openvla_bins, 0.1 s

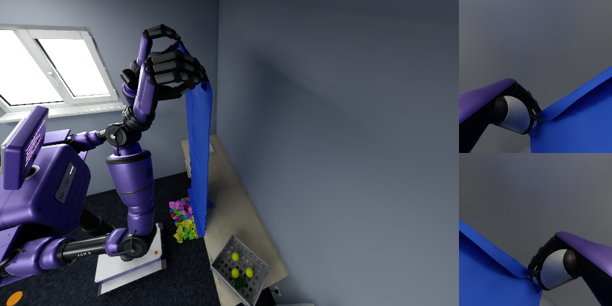R -112 -270 535, 93 -27 25, 0 -69 -73, 3, tips 27 73 217, 38 101 222, 7 103 220, -22 92 213, -48 95 191. L -288 -595 844, 93 -27 25, 0 68 73, 1, tips 27 -85 214, 37 -114 220, 7 -110 221, -22 -106 213, -48 -109 191. Camera 2450, 8 -71 -70

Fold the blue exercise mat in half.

144 128 138 128 128 128 0 128 128 128 128 128 128 128 128 128 128 128 128 128 128 128 144 128 138 126 126 127 0 128 128 128 128 128 128 128 128 128 128 128 128 128 128 128
